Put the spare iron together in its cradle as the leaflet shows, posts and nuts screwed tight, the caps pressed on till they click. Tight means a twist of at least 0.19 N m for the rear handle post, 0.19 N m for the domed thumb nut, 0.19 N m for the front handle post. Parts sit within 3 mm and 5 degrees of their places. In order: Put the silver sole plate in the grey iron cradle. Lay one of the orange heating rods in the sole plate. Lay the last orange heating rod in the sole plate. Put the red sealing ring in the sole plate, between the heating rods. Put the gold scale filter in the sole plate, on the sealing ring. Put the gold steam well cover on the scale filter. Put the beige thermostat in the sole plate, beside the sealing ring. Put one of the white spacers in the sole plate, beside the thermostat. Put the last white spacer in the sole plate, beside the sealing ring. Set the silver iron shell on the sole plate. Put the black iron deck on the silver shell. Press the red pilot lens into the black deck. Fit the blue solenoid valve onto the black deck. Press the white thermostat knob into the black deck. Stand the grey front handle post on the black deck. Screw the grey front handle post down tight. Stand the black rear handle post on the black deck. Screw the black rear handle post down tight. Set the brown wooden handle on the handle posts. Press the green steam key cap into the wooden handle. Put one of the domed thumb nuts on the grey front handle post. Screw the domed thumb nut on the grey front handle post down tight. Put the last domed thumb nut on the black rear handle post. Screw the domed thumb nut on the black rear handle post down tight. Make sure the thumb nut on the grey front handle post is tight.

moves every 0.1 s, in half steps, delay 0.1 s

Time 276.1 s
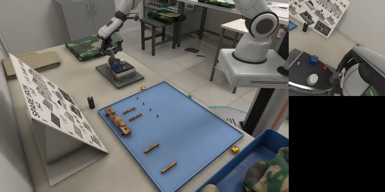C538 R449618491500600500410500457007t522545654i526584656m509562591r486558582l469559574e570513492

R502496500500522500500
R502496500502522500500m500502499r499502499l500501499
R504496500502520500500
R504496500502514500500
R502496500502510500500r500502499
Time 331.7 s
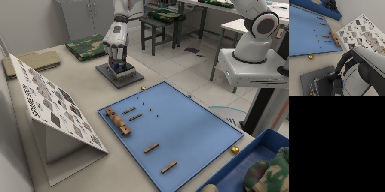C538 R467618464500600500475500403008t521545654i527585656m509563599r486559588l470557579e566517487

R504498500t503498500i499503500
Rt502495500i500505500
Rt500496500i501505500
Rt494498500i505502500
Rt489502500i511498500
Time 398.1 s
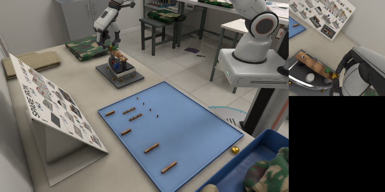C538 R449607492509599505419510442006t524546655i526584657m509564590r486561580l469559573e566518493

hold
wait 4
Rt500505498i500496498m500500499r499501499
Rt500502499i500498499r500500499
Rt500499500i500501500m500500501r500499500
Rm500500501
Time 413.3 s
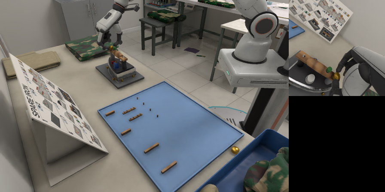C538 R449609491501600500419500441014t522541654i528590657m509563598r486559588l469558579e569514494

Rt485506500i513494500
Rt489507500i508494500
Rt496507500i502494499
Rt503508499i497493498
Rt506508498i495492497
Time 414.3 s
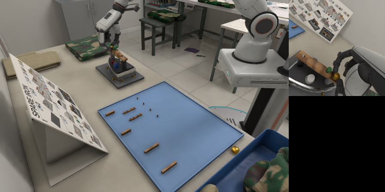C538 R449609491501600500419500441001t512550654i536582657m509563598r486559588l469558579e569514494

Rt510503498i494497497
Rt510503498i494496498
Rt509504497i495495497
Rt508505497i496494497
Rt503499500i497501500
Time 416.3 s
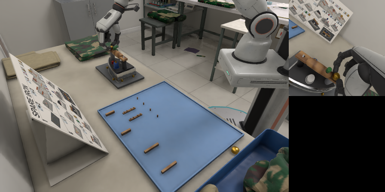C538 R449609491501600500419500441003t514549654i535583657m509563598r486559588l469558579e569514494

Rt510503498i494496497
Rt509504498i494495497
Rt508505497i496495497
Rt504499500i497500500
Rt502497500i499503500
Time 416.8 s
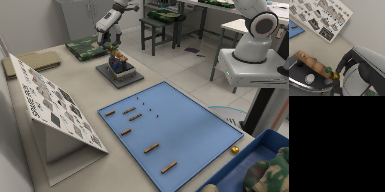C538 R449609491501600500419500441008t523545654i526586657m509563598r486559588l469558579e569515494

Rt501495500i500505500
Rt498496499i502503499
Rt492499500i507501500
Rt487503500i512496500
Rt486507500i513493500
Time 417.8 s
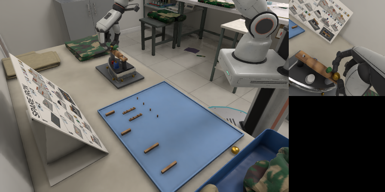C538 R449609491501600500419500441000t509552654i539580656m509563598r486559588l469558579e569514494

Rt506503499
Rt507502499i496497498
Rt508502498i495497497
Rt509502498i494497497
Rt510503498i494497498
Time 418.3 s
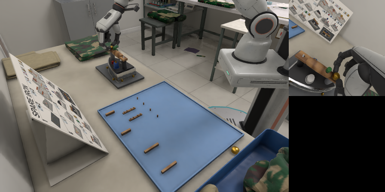C538 R449609491501600500419500441003t514548654i534583657m509563598r486559588l469558579e569514494

Rt510504498i494496498
Rt509505497i494495497
Rt507505497
Rt503498500i498501500
Rt502495500i500504500
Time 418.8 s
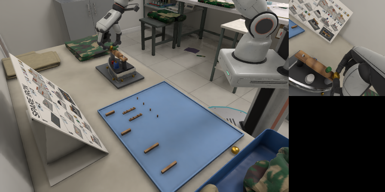C538 R449609491501600500419500441008t523545654i525586657m509563598r486559588l469558579e569515494

Rt500495500i501505500
Rt495497500i505502500
Rt489501500i511498500
Rt486506500i514494500
Rt488507500i510494500
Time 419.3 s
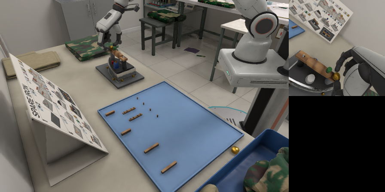C538 R449609491501600500419500441011t513543654i537587657m509563598r486559588l469558579e569514494

Rt495507499i503494499
Rt502508499i498493498
Rt506508498i495492497
Rt506505499i496494498
Rt505503499i496496498
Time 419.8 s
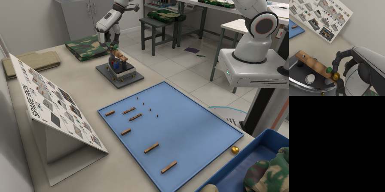C538 R449609491501600500419500441000t510552654i539580656m509563598r486559588l469558579e569514494

Rt506503499i496496498
Rt508502499i495497498
Rt509502498i494497497
Rt510502498i494497497
Rt510503498i494496497
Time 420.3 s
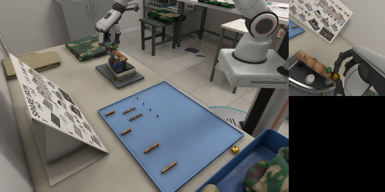C538 R449609491501600500419500441005t516548654i533584657m509563598r486559588l469558579e569514494

Rt509504497i494496497
Rt508505497
Rt504499500i497501500
Rt502496500i499503500
Rt501495500i500504500
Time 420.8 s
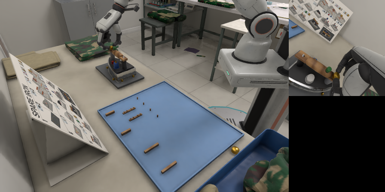C538 R449609491501600500419500441010t524544654i525587657m509563598r486559588l469558579e569514494

R502500500t497496500i503503500
Rt491500500i509500500
R502498500t486504500i513496500
Rt486507500i512493500
Rt492507500i506494500
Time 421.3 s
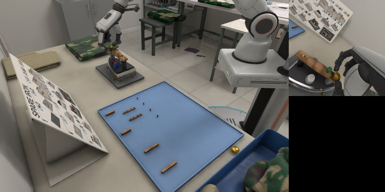C538 R449610491501600500419500441008t510545654i539586657m509563598r486559588l469558579e569514494

Rt500507500i500493499
Rt505508499i496492498
Rt506508498i495492497
Rt506504499i496495498
Rt506503499i496496498
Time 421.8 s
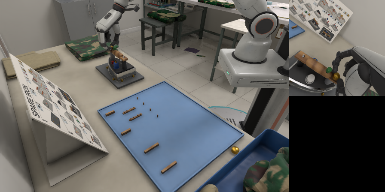C538 R449609491501600500419500441000t510552654i539579657m509563598r486559588l469558579e569514494

Rt507502498i495497497
Rt508502498i494497497
Rt510502498i494497497
Rt510503498i493497497
Rt510504497i494496497
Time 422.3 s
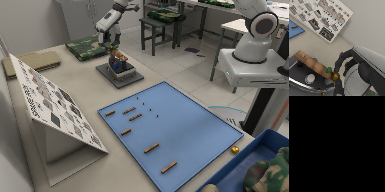C538 R449609491501600500419500441005t517547654i531584657m509563598r486559588l469558579e569515494

Rt508505497i495495497
Rt507506498
Rt503497500i499502500
Rt501495500i500505500
Rt499495500i501504500
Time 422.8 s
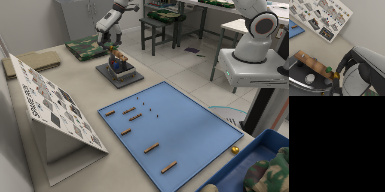C538 R449610491501600500419500441011t524543654i526588657m509563598r486559588l469558579e569514494

Rt493498500i506502500
Rt488502500i512497500
Rt486506500i514494500
Rt490508500i509493500
Rt496508499i502494499
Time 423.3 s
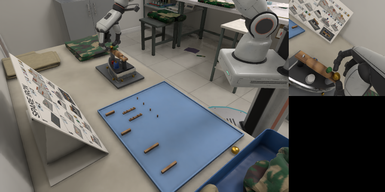C538 R449609491501600500419500441006t508547654i541584657m509563598r486559588l469558579e569514494

Rt503508499i497493498
Rt506508499i495492498
Rt506504499
Rt506503499i496496498
Rt507502498i495497497
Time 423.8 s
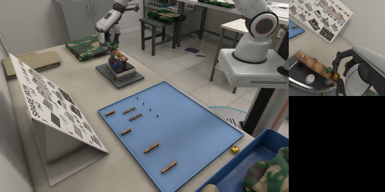C538 R449609491501600500419500441000t510552654i539580657m509563598r486559588l469558579e569514494

Rt508502498i494497497
Rt509502498i494497497
Rt509503498i494497497
Rt509504498i494496497
Rt509505498i495495498
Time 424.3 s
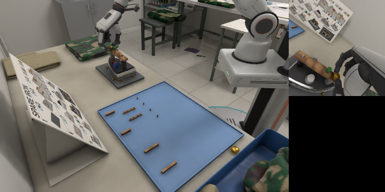C538 R449609491501600500419500441006t518547654i530585657m509563598r486559588l469558579e569515494

Rt508505498i496495498
Rt504498500i498501500
Rt502496500i499504500
Rt501495500i501505500
Rt496497500i504503500
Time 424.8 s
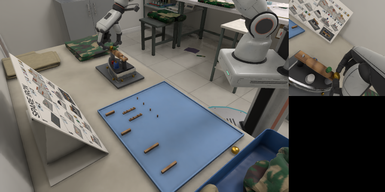C538 R449610491501600500419500441013t524542654i525589657m509563598r486559588l469558579e569514494

Rt490500500i510499500
Rt485505500i513495500
Rt487507500i511493500
Rt494507499i505493499
Rt501507499i499493498
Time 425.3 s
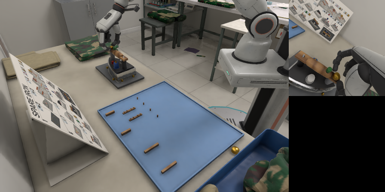C538 R449609491501600500419500441004t507548654i541583657m509563598r486559588l469558579e569514494

Rt506508498i496492497
Rt506506499i495494498
Rt506504499
Rt506503499i496496498
Rt507502499i495497498
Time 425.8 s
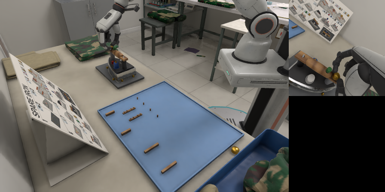C538 R449609491501600500419500441000t511551654i538580657m509563598r486559588l469558579e569514494

R502500500t508502498i494497497
Rt510502498i494497497
Rt510503498i494496497
Rt509504498i494496498
Rt508505497i495495497
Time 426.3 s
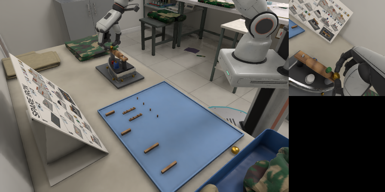C538 R449609491501600500419500441007t520546654i528585657m509563598r486559588l469558579e569515494

Rt505499500i497501500
Rt503497500i499503500
Rt501495500i500505500
Rt498496500i502503500
Rt492499500i507501500
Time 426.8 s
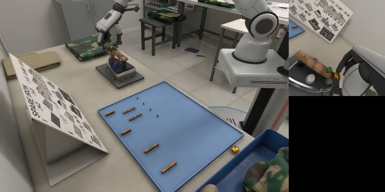C538 R449610491501600500419500441014t523541654i526590657m509563598r486559588l469558579e569514494

Rt487503500i513496500
Rt486507500i514493500
Rt491507500i508493500
Rt498507500i501494499
Rt504508499i496493498
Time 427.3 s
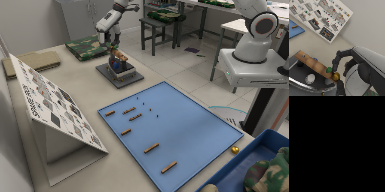C538 R449609491501600500419500441003t507549654i541582657m509563598r486559588l469558579e569514494

Rt506508498i494492497
Rt506505499i496495498
Rt506503499i496496498
Rt507502499i496497498
Rt508502498i494497498
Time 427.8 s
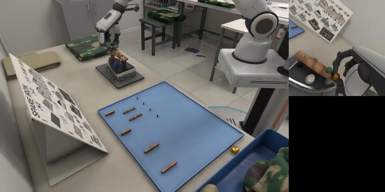C538 R449609491501600500419500441000t511551655i537581657m509563598r486559588l469558579e569514494

Rt509502497i494497497
Rt510503497i494497497
Rt510504497i494496497
Rt509505498i495495498
Rt507505498
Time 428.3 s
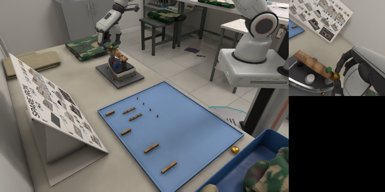C538 R449610491501600500419500441007t521546654i527585657m509563598r486559588l469558579e569515494

Rt503498500i498502500
Rt502495500i500505500
Rt500495500
Rt495497500i505502500
Rt489502500i511498500
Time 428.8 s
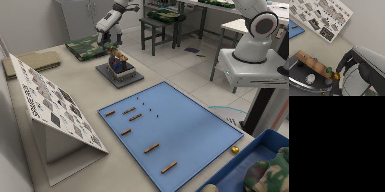C538 R449610491501600500419500441015t522541654i527590657m509563598r486559588l469558579e569514494

Rt486506500i514494500
Rt488507500i510494500
Rt495507499i503494499
Rt502508499i498493498
Rt506508498i495492497
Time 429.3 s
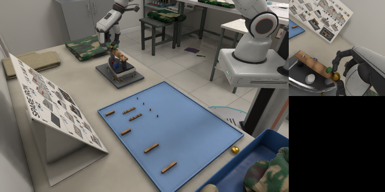C538 R449610491501600500419500441000t508550654i540581656m509563598r486559588l469558579e569514494

Rt506505499
Ri496496498
Rt506503499i496496498
Rt508502499i495497498
Rt509502498i494497497
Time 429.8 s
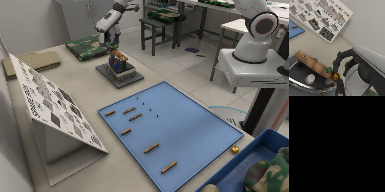C538 R449609491501600500419500441001t512550654i536581657m509563598r486559588l469558579e569514494

Rt510502498i494497497
Rt510503498i494496497
Rt509504498i494495498
Rt508505498
Rt504499500i497501500
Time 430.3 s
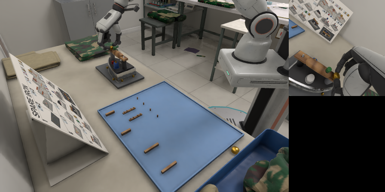C538 R449609491501600500419500441007t522546655i526585657m509563598r486559588l469558579e569515494

Rt502496499i499504499
Rt501495499i500505499
R502500500t497497500i503503500
Rt491500500i509500500
Rt486504500i513496500
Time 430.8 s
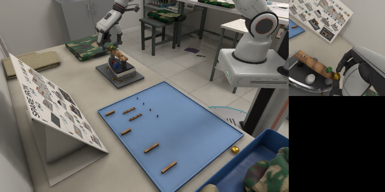C538 R449610491501600500419500441014t520541654i530590657m509563598r486559588l469558579e569515494

Rt486507500i512493500
Rt492507500i506493500
Rt500507500i500493499
Rt505508499i496492498
Rt506508498i495492497
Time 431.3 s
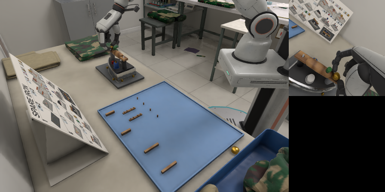C538 R449610491501600500419500441000t509551654i540580656m509563598r486559588l469558579e569515494

Rt506504499i496495498
Rt506503499i496496498
Rt507502499i495497498
Rt508502498i494497497
Rt510502498i494497497
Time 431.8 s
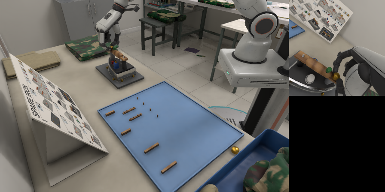C538 R449610491501600500419500441002t512550654i535582657m509563598r486559588l469558579e569515494

Rt510503497i493496497
Rt510504498i494496498
Rt509505498i495495498
hold
Rt503497500i499502500
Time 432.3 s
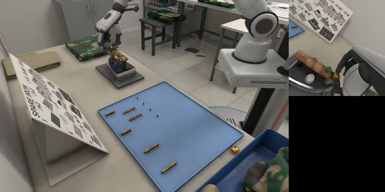C538 R449610491501600500419500441007t523546655i525585657m509563598r486559588l469558579e569515494

Rt501495500i500505500
Rt499495499i501504499
Rt494498500i506502500
Rt488502500i512498500
Rt486506500i514494500
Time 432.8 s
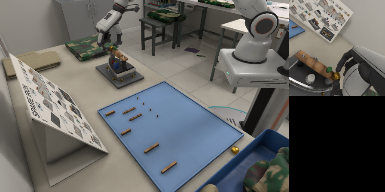C538 R449610491501600500419500441014t517542654i533589657m509563598r486559588l469558579e569515494

Rt489508500i509493500
Rt496507499i502493499
Rt503508499i497493498
Rt506508498i495492497
Rt506505499
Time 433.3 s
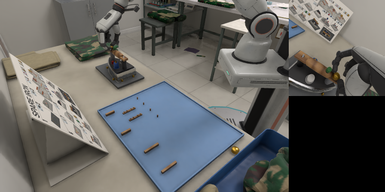C538 R449610491501600500419500441000t509552654i539580656m509563598r486559588l469558579e569515494

Rt506503499i496496498
Rt507502499i495497498
Rt508501499i494497498
Rt509502499i494497498
Rt510502498i494497497
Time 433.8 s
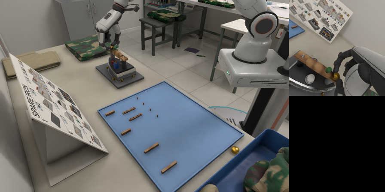C538 R449609491501600500419500441003t514549654i534583657m509563598r486559588l469558579e569515494

Rt510503497i494496497
Rt510504497i495495497
Ri497495498
Rt504498500i498501500
Rt501496500i499504500
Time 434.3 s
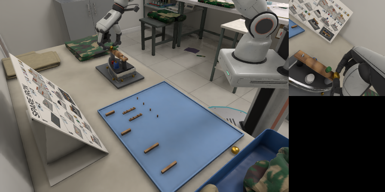C538 R449610491501600500419500441008t523545654i526586657m509563598r486559588l469558579e569515494

Rt501495500i500505500
Rt496497500i504503500
Rt490500500i510499500
Rt485505500i513495500
Rt487507500i511493500
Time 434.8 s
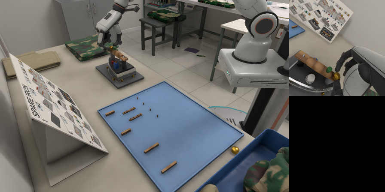C538 R449610491501600500419500441012t514543654i536588657m509563598r486559588l469558579e569515494

R502498500t494507500i505493499
Rt501507500i499493499
Rt505508499i495492498
Rt507506499i495493498
hold
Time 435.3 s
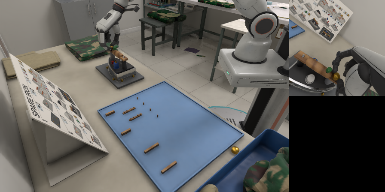C538 R449610491501600500419500442000t510552654i539580656m509563598r486559588l469558579e569515494

Rt506503499i496496498
Rt507502498i495497497
Rt509502498i494497497
Rt510502498i494497497
Rt510503498i493496498
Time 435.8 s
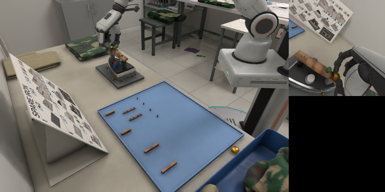C538 R449610491501600500419500441004t515548654i533583657m509563598r486559588l469558579e569515494

Rt510504498i494496498
Rt508505497i495495497
Rt504499500i497501500
Rt502497500i499503500
Rt501495500i500504500
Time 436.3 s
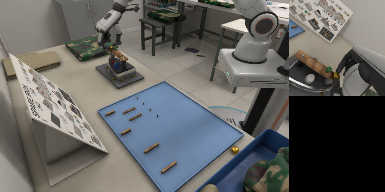C538 R449610491501600500419500441010t523544654i525587657m509563598r486559588l469558579e569515494

Rt499496500i502503500
Rt493499500i508501500
Rt487503500i513497500
Rt485507500i513493500
Rt491507500
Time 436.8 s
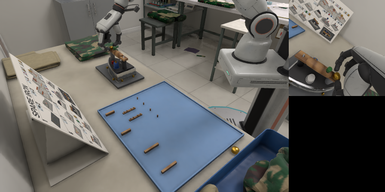C538 R449610491501600500419500441009t510545654i539586657m509563598r486559588l469558579e569515494

Rt498507499i501493499
Rt504508499i496492498
Rt506508498i494491497
Rt506504499i496494498
Rt506503499i496496498
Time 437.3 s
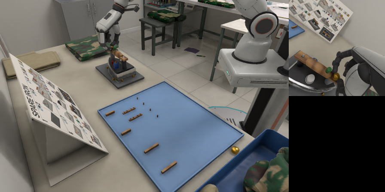C538 R449610491501600500419500442000t510552654i539579657m509563598r486559588l469558579e569515494

Rt507502499i495497498
Rt508502498i494497497
Rt510502498i494497497
Rt510502498i494497497
Rt510503498i494496497
